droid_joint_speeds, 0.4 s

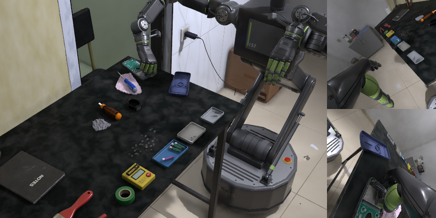R joints 8 95 -20 104 127 -49 -85, 412 -404 810, 30 -7 -95, 26 97 2, 10, tips 18 29 106, 19 65 107, 6 44 68, -10 40 60, -22 41 54. L joints 127 55 -84 135 94 -95 81, 343 166 1027, 0 0 -100, -100 0 0, 96, tips 15 12 123, 21 -106 124, 4 -106 125, -13 -107 122, -28 -104 102. Torso joints 281. Camera 1623 634 1878, -62 -48 -62, -62 79 1

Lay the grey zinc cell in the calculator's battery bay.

[0.12, 0.16, -0.02, 0.02, 0.16, -0.09, 0.00, 0.90, 0.000, 0.000, 0.000, -0.002, 0.000, 0.000, 0.000, -0.002, 0.009, 0.000, -0.001, 0.004, -0.001, 0.000, 0.004, 0.00, 0.00, 0.00, 0.00, 0.00, 0.00, 0.00, 0.00, 0.000, 0.000, 0.000, 0.000, 0.000, 0.000, 0.000, 0.000, 0.000, 0.000, 0.000, 0.000, 0.000, 0.000, 0.000, 0.000]
